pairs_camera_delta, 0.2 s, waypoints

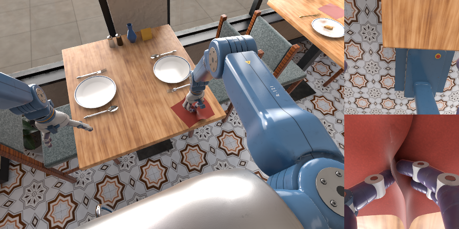R 110 -34 969, -1 51 86, -90 37 -23, 8, tips 0 -15 143, 12 2 145, -12 18 145. L -388 78 691, -1 50 86, 93 -32 19, 126, tips 0 75 145, 12 -74 147, -12 -74 147. Camera 1585, 1 -50 -86

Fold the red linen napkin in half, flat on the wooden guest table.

R: position x=+1 y=+1 z=+2 rotation rx=+0.0 ry=+0.2 rz=-0.1 grip=-8 thumb thumb_x=+0 thumb_y=+5 thumb_z=-1 index index_x=+0 index_y=-3 index_z=-1 middle middle_x=+0 middle_y=-5 middle_z=+0 | L: position x=+0 y=+0 z=+0 rotation rx=+0.0 ry=+0.0 rz=+0.0
